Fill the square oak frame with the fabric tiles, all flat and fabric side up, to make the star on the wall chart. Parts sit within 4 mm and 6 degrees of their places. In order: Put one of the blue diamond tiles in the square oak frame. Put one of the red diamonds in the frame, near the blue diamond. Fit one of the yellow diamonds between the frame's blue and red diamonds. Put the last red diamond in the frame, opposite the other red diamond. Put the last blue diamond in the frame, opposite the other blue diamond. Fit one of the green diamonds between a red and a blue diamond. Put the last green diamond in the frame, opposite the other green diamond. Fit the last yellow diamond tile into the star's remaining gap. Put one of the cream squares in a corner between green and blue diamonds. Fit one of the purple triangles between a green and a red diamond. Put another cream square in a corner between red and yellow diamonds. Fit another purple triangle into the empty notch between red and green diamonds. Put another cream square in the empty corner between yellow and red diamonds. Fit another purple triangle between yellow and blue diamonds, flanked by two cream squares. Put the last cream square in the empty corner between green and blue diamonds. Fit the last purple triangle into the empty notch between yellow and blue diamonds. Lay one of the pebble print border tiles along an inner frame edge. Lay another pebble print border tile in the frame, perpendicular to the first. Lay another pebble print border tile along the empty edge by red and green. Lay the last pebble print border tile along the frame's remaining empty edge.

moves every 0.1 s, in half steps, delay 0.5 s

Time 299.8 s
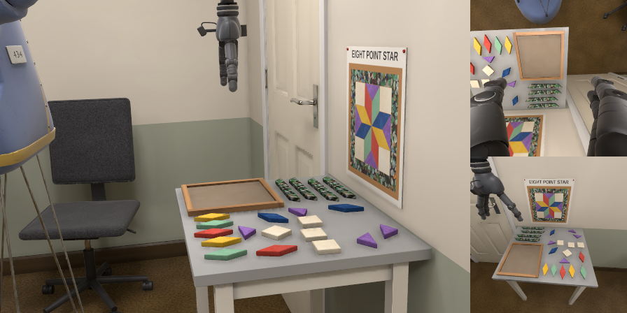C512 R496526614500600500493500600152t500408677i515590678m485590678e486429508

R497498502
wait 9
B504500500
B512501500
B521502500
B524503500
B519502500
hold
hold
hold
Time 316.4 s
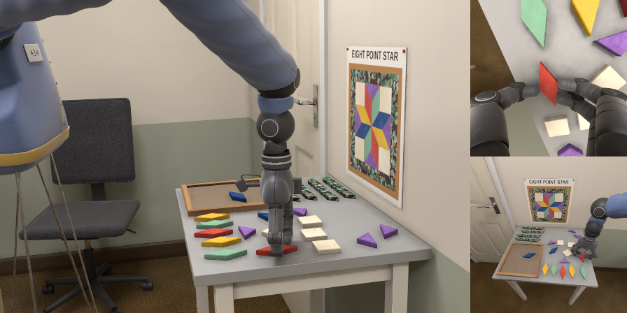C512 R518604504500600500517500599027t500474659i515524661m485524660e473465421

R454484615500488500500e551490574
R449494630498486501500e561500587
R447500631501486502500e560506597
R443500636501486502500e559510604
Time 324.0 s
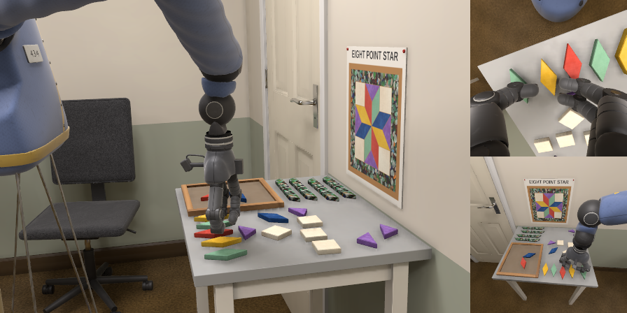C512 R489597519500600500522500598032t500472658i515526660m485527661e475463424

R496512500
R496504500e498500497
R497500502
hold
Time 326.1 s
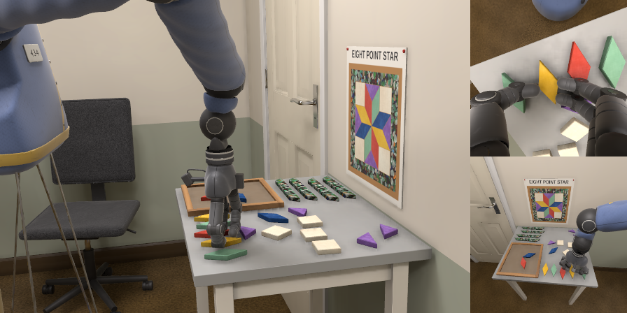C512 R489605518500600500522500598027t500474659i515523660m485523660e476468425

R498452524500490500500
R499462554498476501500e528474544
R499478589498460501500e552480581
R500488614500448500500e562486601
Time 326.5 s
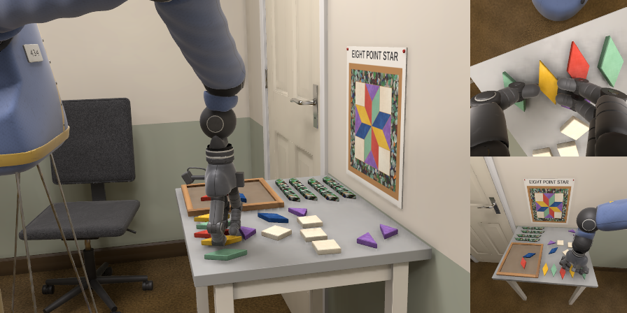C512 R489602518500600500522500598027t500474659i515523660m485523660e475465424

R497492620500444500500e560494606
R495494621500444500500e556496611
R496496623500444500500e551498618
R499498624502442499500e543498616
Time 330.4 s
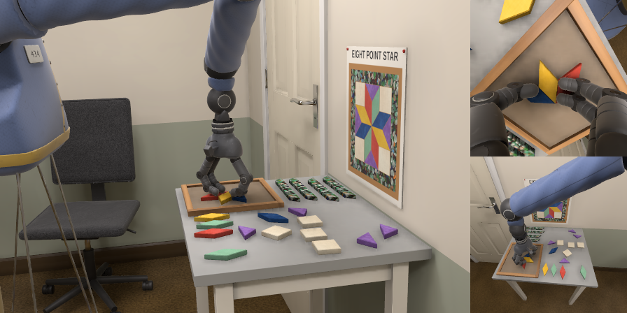C512 R490601593500600501418500557032t500472658i515526660m485526660e504463499

R482488376498526501500
R483498373500526500500e468502370
R482502371498526501500e461502370
R480502372498526501500e451504366
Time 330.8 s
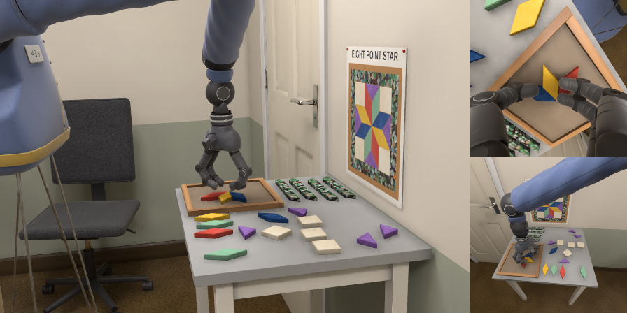C512 R489594585500600501421500562032t500472658i515526660m485526660e502457490

R478504380498526501500e446508374
R480504391498524501500e446510388
R487508422498516501500e459512422
R493512457498508501500
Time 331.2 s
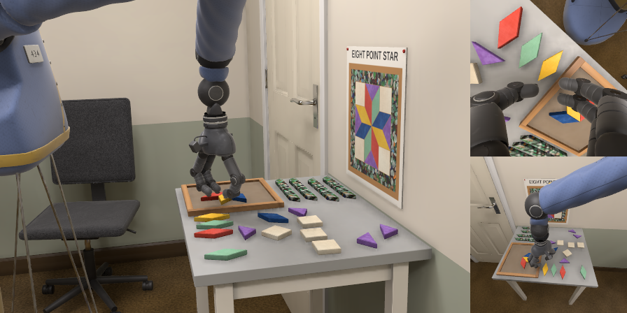C512 R485593557500600501435500576032t500472658i515526660m485526660e495456462

R498510485
R499506498
hold
hold
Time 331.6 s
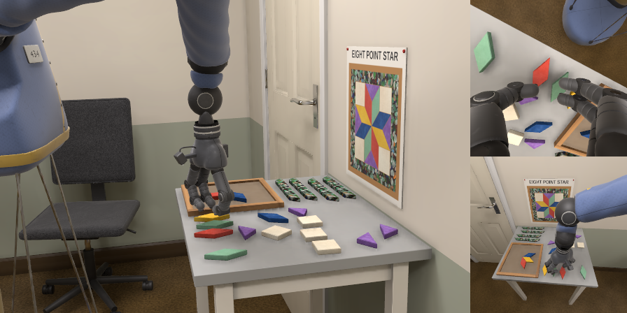C512 R481594534500600501448499586032t500472658i515526660m485526660e484458438

hold
R498512501
R497528499
R496532500
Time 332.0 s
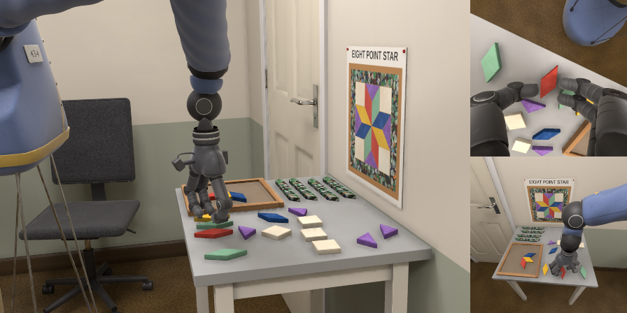C512 R481596532500600500450499586032t500472658i515526660m485526660e483460436

R496526500
R497520502
R499512503
hold
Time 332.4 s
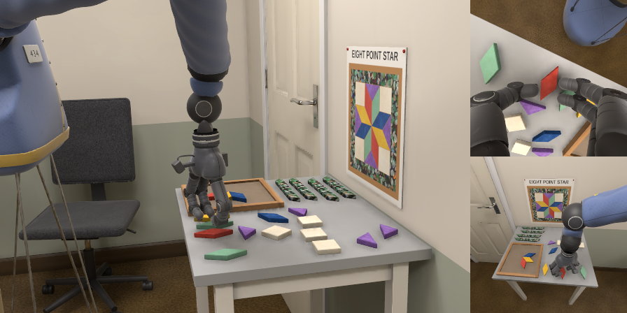C512 R481600531499600500450500586032t500472658i515526660m485526660e483462437

hold
R497498502
hold
hold
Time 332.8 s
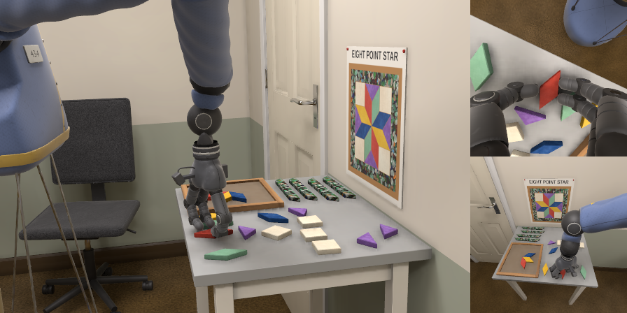C512 R481605531500600500450500586032t500472658i515526660m485526660e484466437

hold
Rt500505500i500495500m500495500
hold
Ri500495500m500495500
Rt500500499i500499499m500499499
R498498501t500502498i500498498m500498498
Rt500504497i500497498m500497498
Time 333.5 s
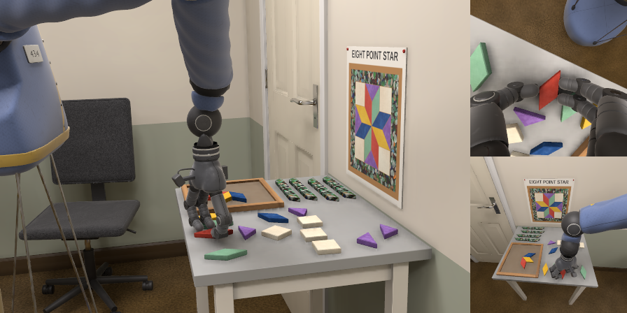C512 R481605531500600500450499586032t500472658i515526660m485526660e484466437

R498496501
R499490503t500505498i500496499m500496499
R499478503e495484496
R499462503e492470495
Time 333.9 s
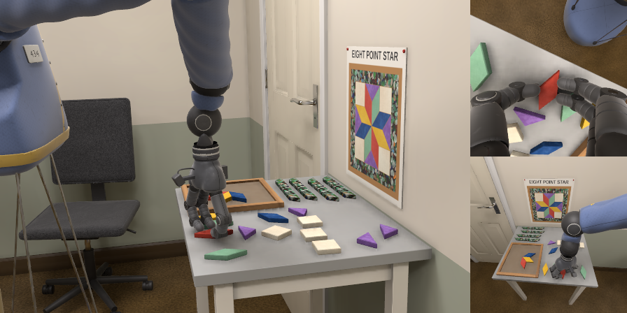C512 R481605531500600500450499586027t500474659i515523660m485524660e484466437

R502452511t500506498
R504450526500496500500
R513460557500492500500
R522474596498486501500e546482589
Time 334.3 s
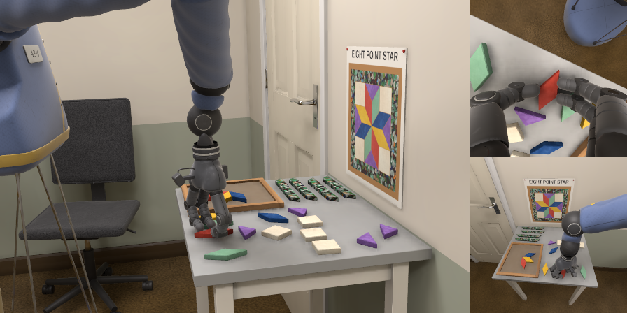C512 R481604531500600500450499586027t500474659i515523660m485524660e484465437

R527486621497482499500e556488618
R526492631499480498500e552496623
R524496632502478499500e542504619
R530500633502478499500e536506625
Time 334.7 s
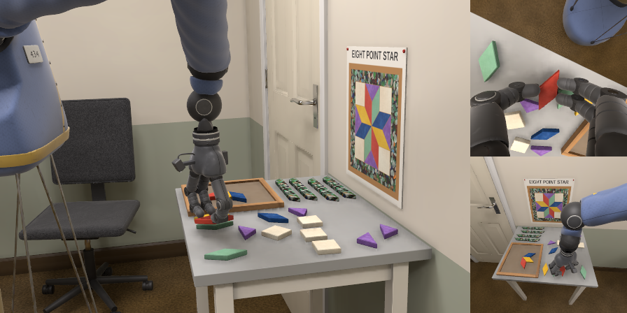C512 R482594535500600501448499585027t500474659i515523660m485524660e486458442

R534502636502480499500e531510623
R530500633502480499500e523510621
R527502628502480499500e516512618
R526508619502480499500e511516605
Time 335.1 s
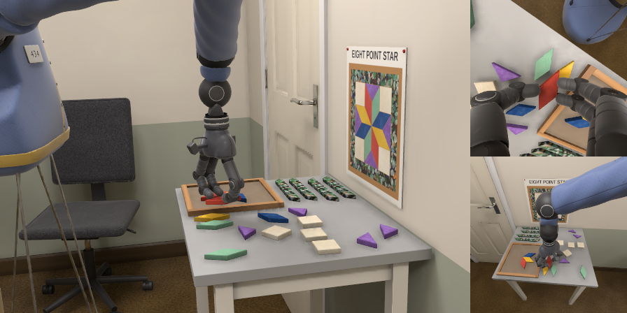C512 R488592561500600500437500577027t500474659i515523660m485524660e497456470

R521510594502484499500e506516585
R512510560501490497500
R506508526
R502506508
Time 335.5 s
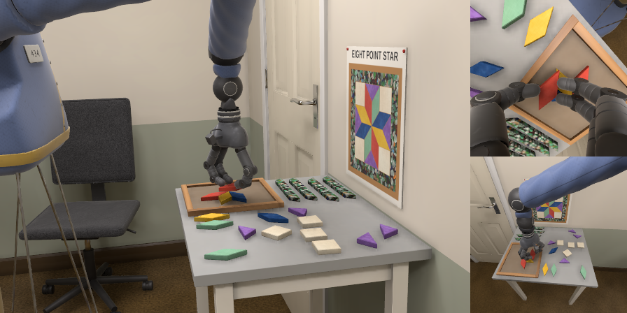C512 R495593590499600500425500566027t500474659i515523660m485524660e503457498

R500502500
R498500501
hold
hold
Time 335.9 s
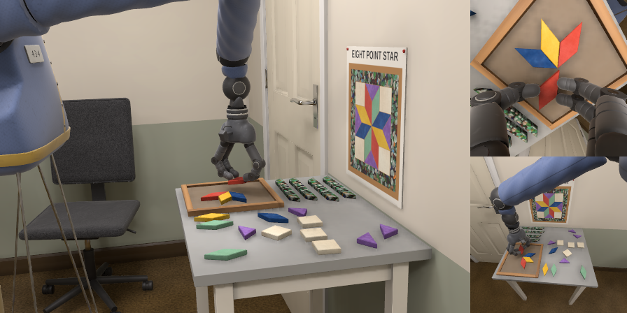C512 R499595608500600500419500558027t500474659i515523660m485524660e503459512

hold
R497506499500502500500
R496516500500504500500
R498522501
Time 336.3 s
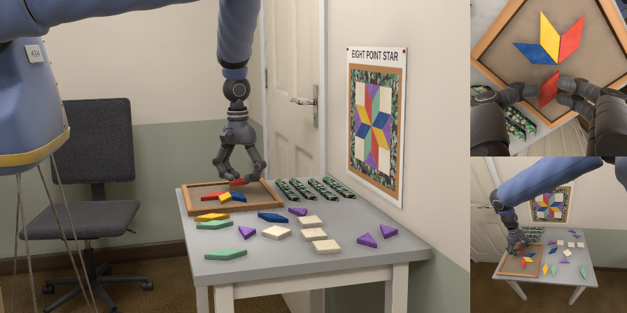C512 R500596608500600500419500558027t500474659i515523660m485524660e504460513

R498524501
R497516499
R499506498
R499502498
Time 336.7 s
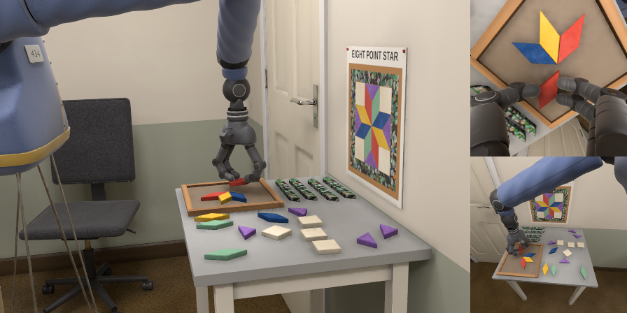C512 R500597608500600500419500559027t500474659i515523660m485524660e504462512

hold
R497500499
hold
hold
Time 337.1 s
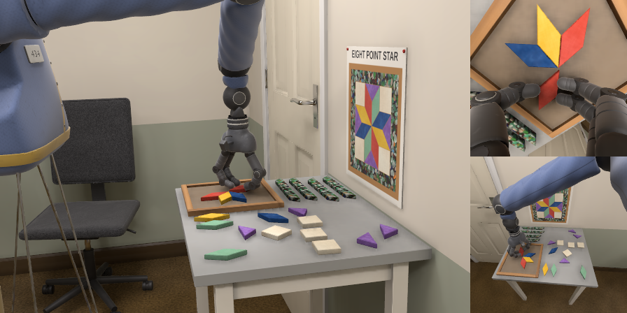C512 R500602608500600500420500560027t500474659i515523660m485524660e504464512

hold
Rt500503498i500498499m500498499
Rt500501500i500499500m500499500
Rt500498500i500502500m500502500
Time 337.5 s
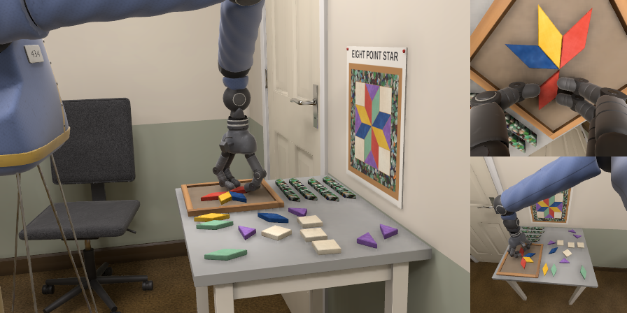C512 R500602607500600500420500560027t500474659i515523660m485524660e504465512

Rt500497500i500503500m500503500
hold
Rt500499500
R499492503
R499482503
R500472496500496500500
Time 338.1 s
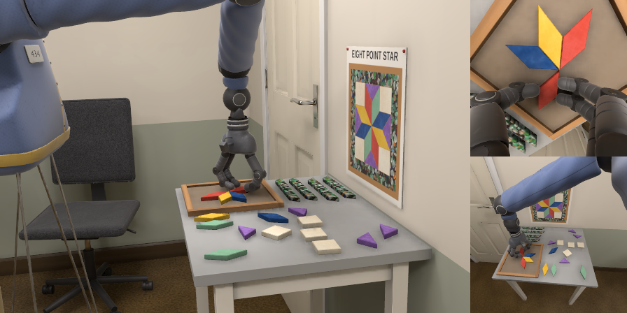C512 R500602607500600500420500560029t500473659i515524660m485525660e504465512

R503464485500490500500
R513464460500474500500e494462459
R526472426500452500500e491452433
R535480403500438500500
R538488394498432501500
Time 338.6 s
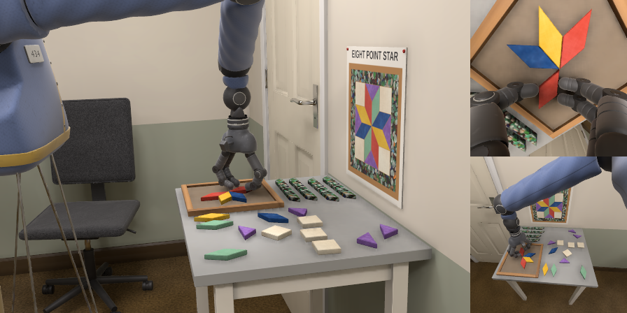C512 R500600607500600500420500559032t500472659i515526660m485526660e504463511

R539494393498430501500
R539498393500428500500e480470419
R535504398500430500500e480472426
R531506403500434500500e480484431
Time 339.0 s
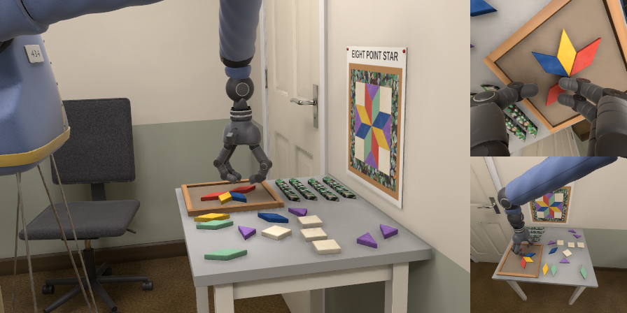C512 R504594595500600501407500536032t500472659i515526660m485527660e502453498

R525510420500446500500e486518429
R516508449500466500500e492530447
R508508474497482499500e498520478
R501504495e501512495
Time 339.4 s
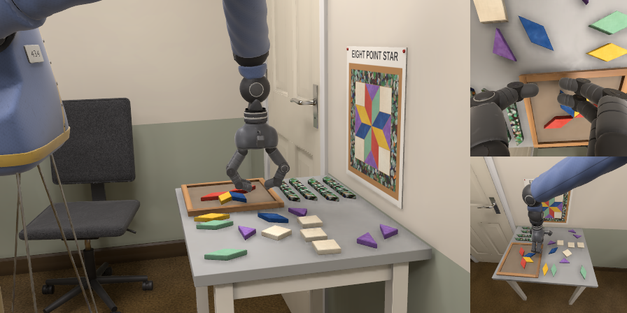C512 R513593571500600501401500483032t500472659i515526660m485527660e498446480

R498500504e503510501
Re502506499
hold
hold
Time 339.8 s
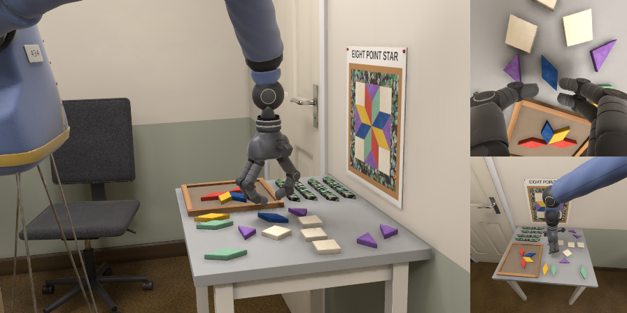C512 R518596556499600501413500451032t500472659i515526660m485527660e495449469

hold
R498512501
R497526502
R497530502
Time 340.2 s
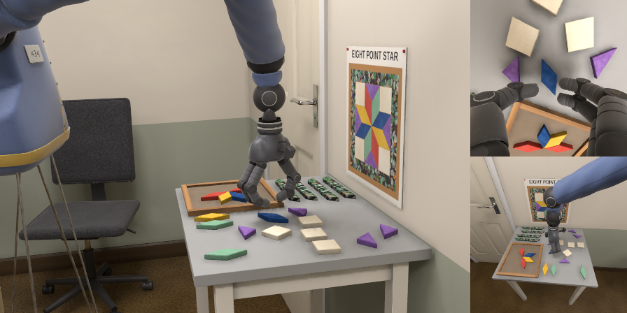C512 R518596556499600500414499449032t500472659i515526660m485527660e495449469

R499526503
R498520501
R498512501
R498504501
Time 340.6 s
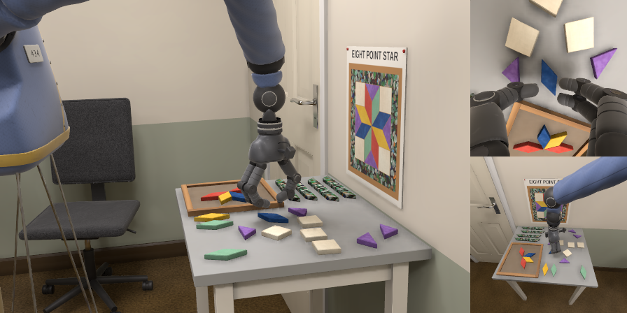C512 R518599556499600500414499449032t500472659i515526660m485527660e496452469

R498500501
hold
hold
Rt500506500i500495500m500495500
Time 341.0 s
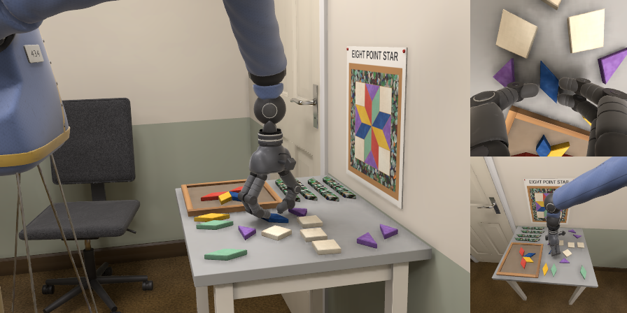C512 R518604556499600500414499449032t500472659i515526660m485527660e497455470

hold
Ri500495500m500495500
Rt500500499i500499499m500499499
Rt500502497i500497498m500498498
Rt500504497i500496498m500497498
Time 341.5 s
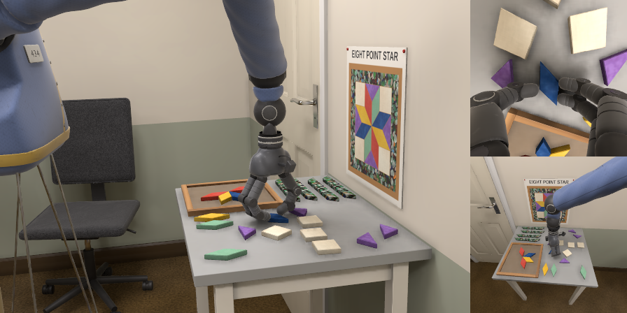C512 R518605555499600500414499449030t500473659i515525660m485526660e497456470

R498496501t500505497i500496498
R498490501m500496499
R497478502e496486493
R495462503e493474492
R491450512e494468501
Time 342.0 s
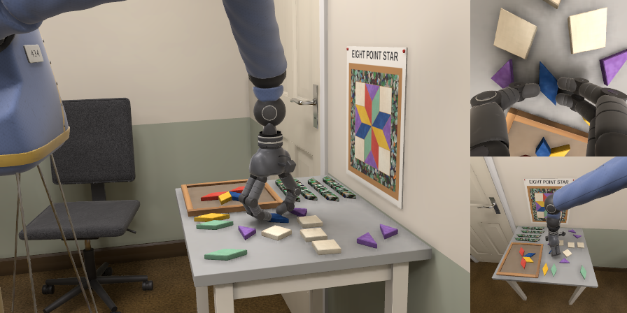C512 R518605555499600500414499449027t500474659i515524660m485524660e497456470

R484450528500504500500
R468462556500510500500
R446480585500514500500
R432494610500518500500e523512586
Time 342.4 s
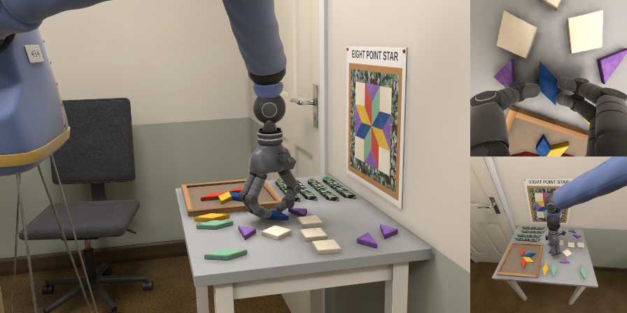C512 R518601555500600500414500449027t500474659i515524660m485523660e496452469

R430500622498522501500e525520606
R429500628498522501500e522522612
R426498627501522502500e516520609
R428498619502522499500
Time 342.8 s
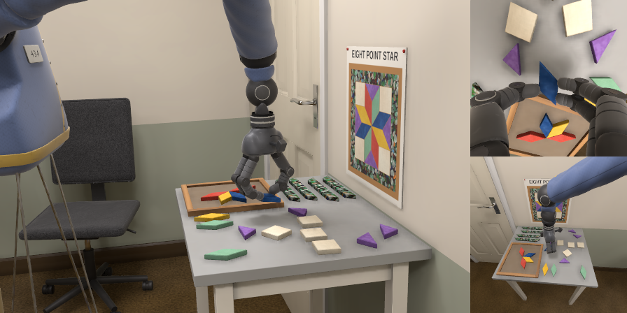C512 R511593567500600501411500455027t500474659i515524660m485523660e497449476

R433504611500520500500
R448510589501516502500
R467512559500510500500
R484510528502504499500
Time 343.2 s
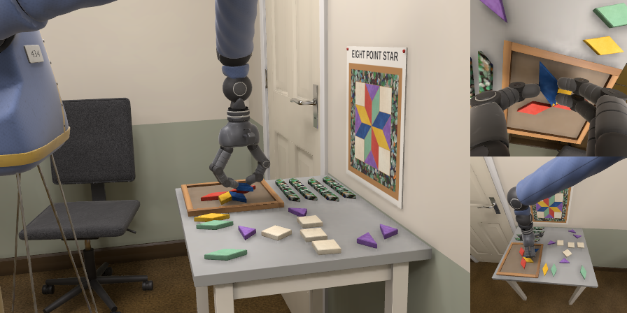C512 R496593594499600500404499471027t500474659i515524660m485523660e502452501

R494508510
hold
hold
hold
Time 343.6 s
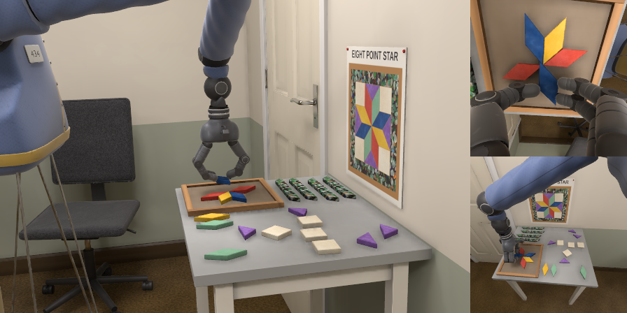C512 R485595613500600500401499483027t500474659i515524660m485523660e503458520

R498508501
R498516501
R498522501e501514506
R497522502
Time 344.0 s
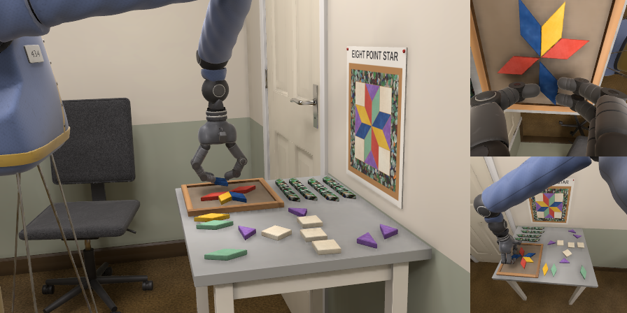C512 R485596614500600500401500483027t500474659i515524660m485523660e503459521

R497514499
R499506498
R499504498
R499502498
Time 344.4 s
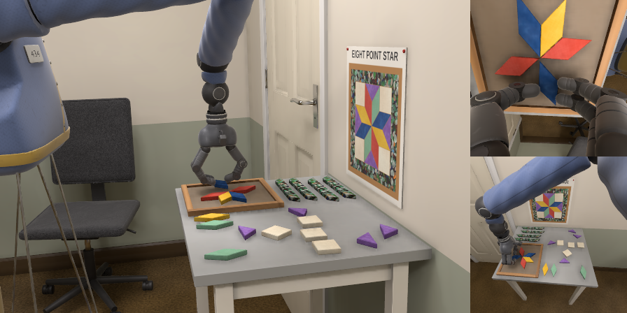C512 R485600614500600500401500483027t500474659i515524660m485523660e503461522

R500500500
hold
hold
Rt500503499i500498499m500498499
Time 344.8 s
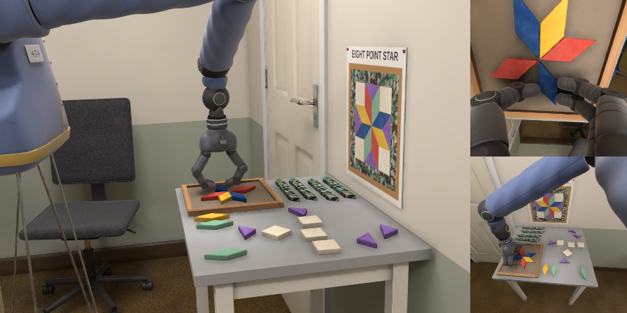C512 R485602614500600501401500483027t500474659i515524660m485523660e503462522

Rt500501500i500499500m500499500
Rt500498500i500502500m500502500
hold
Rt500498500m500502500
hold
R497492502i500501500m500501500
R498482501
R499470494500498500500
